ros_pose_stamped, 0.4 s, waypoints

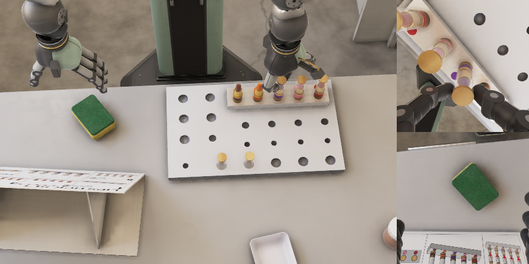R 451 -250 1076, 0 0 -100, 0 100 0, 126, tips 0 -75 145, 23 74 147, 0 74 147, -23 74 147. L 427 216 1004, -4 3 -100, 72 -69 -5, 17, tips 0 19 144, 23 -84 141, 0 -16 146, -23 -85 142. Base. Camera 1197 31 2255, -46 0 -89, 3 100 -2
right_pose: {position: {x: 0.4507, y: -0.2505, z: 1.0761}, orientation: {x: 0.000, y: -1.000, z: 0.000, w: 0.001}}
right_gripper: {position: 0.1261}
right_thumb: {thumb_x: 0.0000, thumb_y: -0.0753, thumb_z: 0.1451}
right_index: {index_x: 0.0230, index_y: 0.0736, index_z: 0.1467}
right_middle: {middle_x: 0.0000, middle_y: 0.0736, middle_z: 0.1467}
right_ring: {ring_x: -0.0230, ring_y: 0.0736, ring_z: 0.1467}
left_pose: {position: {x: 0.4267, y: 0.2157, z: 1.0044}, orientation: {x: -0.920, y: -0.392, z: 0.011, w: 0.023}}
left_gripper: {position: 0.0171}
left_thumb: {thumb_x: 0.0000, thumb_y: 0.0186, thumb_z: 0.1444}
left_index: {index_x: 0.0230, index_y: -0.0843, index_z: 0.1414}
left_middle: {middle_x: 0.0000, middle_y: -0.0162, middle_z: 0.1461}
left_ring: {ring_x: -0.0230, ring_y: -0.0846, ring_z: 0.1419}
base: {forward: 0.0000, left: 0.0000, turn_left: 0.000}

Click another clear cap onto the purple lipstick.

right_pose: {position: {x: 0.4505, y: -0.2505, z: 1.0763}, orientation: {x: 0.001, y: -1.000, z: 0.000, w: 0.000}}
left_pose: {position: {x: 0.4258, y: 0.2153, z: 1.0067}, orientation: {x: -0.920, y: -0.392, z: 0.011, w: 0.023}}
left_gripper: {position: 0.0019}
left_thumb: {thumb_x: 0.0000, thumb_y: 0.0153, thumb_z: 0.1439}
left_index: {index_x: 0.0230, index_y: -0.0839, index_z: 0.1416}
left_middle: {middle_x: 0.0000, middle_y: -0.0088, middle_z: 0.1437}
left_ring: {ring_x: -0.0230, ring_y: -0.0848, ring_z: 0.1418}
